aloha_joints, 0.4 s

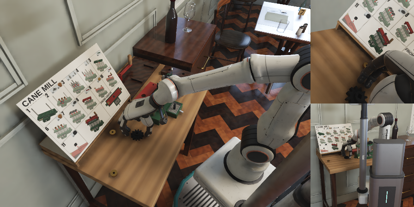R joints -30 -8 131 19 26 -39, 446 296 28, -1 4 -100, 73 68 2, 66, tips 22 22 177, 34 110 178, 9 110 178, -14 57 94, -30 55 85. Torso joints 379. Camera -29 578 792, 53 -43 -73, -63 -78 0
[-0.531, -0.144, 2.286, 0.327, 0.448, -0.675, 0.49, 0.022, 0.022, 0.177, 0.034, 0.110, 0.178, 0.009, 0.110, 0.178, -0.014, 0.057, 0.094, -0.030, 0.055, 0.085, 0.379]

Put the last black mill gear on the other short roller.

[-0.531, -0.137, 2.296, 0.353, 0.427, -0.691, 0.44, 0.022, 0.026, 0.177, 0.034, 0.106, 0.178, 0.009, 0.106, 0.178, -0.014, 0.057, 0.094, -0.030, 0.055, 0.085, 0.379]
